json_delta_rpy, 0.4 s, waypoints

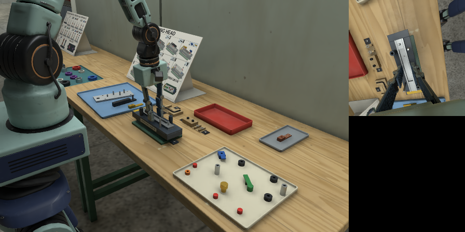R 413 81 69, 9 0 -100, -100 -1 -9, 26. Base. Camera -107 -693 522, 55 71 -45, 79 -61 1

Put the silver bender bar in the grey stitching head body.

{"arm": {"position": {"x": -0.2, "y": 1.4, "z": -1.0}, "grip": 0.30}, "base": {"forward": -0.1, "left": 0.0, "turn_left": 0.0}}
